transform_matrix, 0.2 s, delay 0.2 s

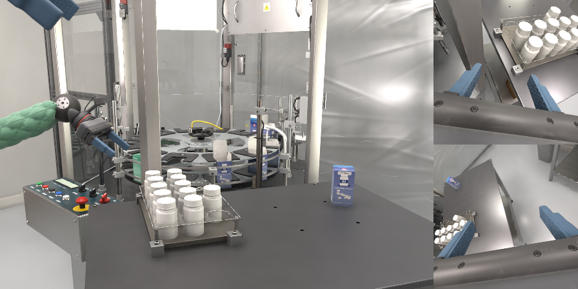R 586 -387 468, 72 23 -66, 17 -97 -15, 110. L 466 373 145, 78 -22 -58, -28 -96 -1, 79. Camera 737 -814 422, 2 98 -22, 100 -2 0
right matrix: 0.676 0.170 0.717 0.586 0.005 -0.974 0.227 -0.387 0.737 -0.149 -0.659 0.468; gripper: 0.110
left matrix: 0.554 -0.277 0.785 0.466 -0.165 -0.961 -0.223 0.373 0.816 -0.006 -0.578 0.145; gripper: 0.079

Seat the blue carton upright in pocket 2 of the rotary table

right matrix: 0.676 0.171 0.716 0.586 0.005 -0.974 0.228 -0.387 0.737 -0.151 -0.659 0.468
left matrix: 0.527 -0.413 0.743 0.527 -0.240 -0.911 -0.337 0.296 0.815 -0.001 -0.579 0.153
